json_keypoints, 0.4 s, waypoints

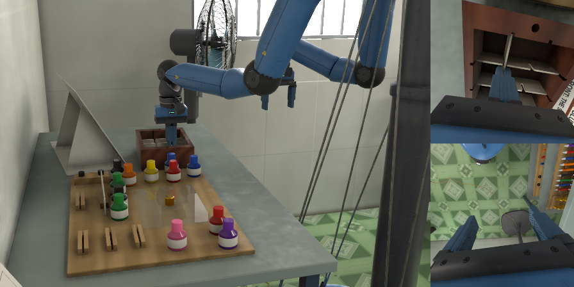R 390 -216 120, 0 0 -100, 54 84 0, 94. L 538 197 49, 0 0 -100, 68 73 0, 2. Base. Camera -396 1317 496, 54 -79 -29, -82 -57 1
{"right": {"points": [390.0, -216.4, 240.1, 359.4, -264.3, 120.0, 421.1, -168.4, 120.2]}, "left": {"points": [538.5, 197.0, 169.2, 545.5, 204.8, 49.1, 530.8, 188.8, 49.2]}, "base": [0.0, 0.0, 0.000]}

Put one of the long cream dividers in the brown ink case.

{"right": {"points": [390.2, -216.0, 240.1, 359.6, -263.9, 120.1, 421.2, -168.0, 120.2]}, "left": {"points": [538.6, 196.9, 167.8, 549.7, 209.3, 47.8, 526.9, 184.6, 47.9]}, "base": [0.0, 0.1, 0.000]}
